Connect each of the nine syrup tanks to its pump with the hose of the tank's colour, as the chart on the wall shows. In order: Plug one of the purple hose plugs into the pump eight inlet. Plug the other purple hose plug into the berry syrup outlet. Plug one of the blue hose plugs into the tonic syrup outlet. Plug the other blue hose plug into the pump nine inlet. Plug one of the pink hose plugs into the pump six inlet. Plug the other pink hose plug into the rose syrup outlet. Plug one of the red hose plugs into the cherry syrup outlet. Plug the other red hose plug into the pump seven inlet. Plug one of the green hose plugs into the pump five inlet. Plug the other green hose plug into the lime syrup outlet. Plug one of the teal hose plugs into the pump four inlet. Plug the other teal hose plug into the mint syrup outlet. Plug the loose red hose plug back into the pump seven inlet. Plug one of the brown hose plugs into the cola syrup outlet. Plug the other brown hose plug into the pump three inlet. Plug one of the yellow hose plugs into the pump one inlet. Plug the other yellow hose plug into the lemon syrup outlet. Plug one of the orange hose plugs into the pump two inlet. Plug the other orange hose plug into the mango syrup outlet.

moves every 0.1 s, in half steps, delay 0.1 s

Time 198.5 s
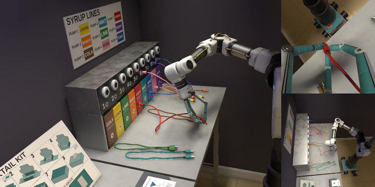C524 R561675551540589478409542505010t500483697i506504698m491505698e602598622

R511376589500402546500e577450526
R512374605514396545500e579450524
R508378619526388539500e573444516
R505386628538382532500e578418504
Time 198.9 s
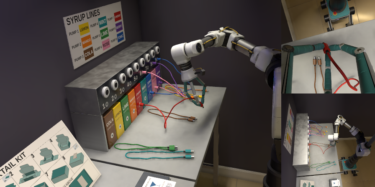C524 R561660564528596491410522463010t500483697i506504698m491505698e613591627

R501396634547378523500e584402497
R496404640555374515500e594408495
R492414644560372505500e594458509
R486426651564370499500e599508523
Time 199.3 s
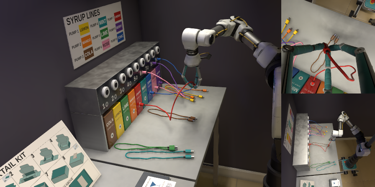C524 R559642590504596527451525416010t500483697i506504698m491505698e625578627

R477438657564372495500e608552536
R469450661566376494500e622574539
R459462660566382496500
R447476659566386498500
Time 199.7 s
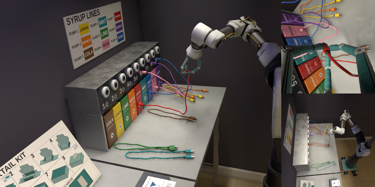C524 R553632616477583551511554416010t500483697i506504698m491505698e641581631

R433492657564394501500i469483483m533483482
R422506654564402505500
R408520649566414510500
R398534639567424514500
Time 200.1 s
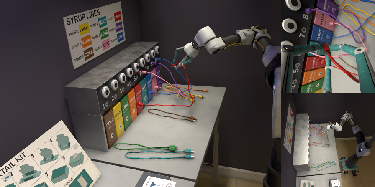C524 R540629640446566553547576454010t500483697i506504698m492505698e659596635

R393544622569434516500
R398554603569444516500
R410556577567454514500e494532504
R425554552561464511500
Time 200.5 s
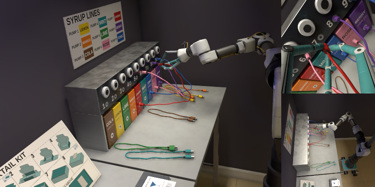C524 R522633659425542551548587500010t500483697i506504698m492505698e666606635

R444544529542476506500
R461532514
hold
R490508501
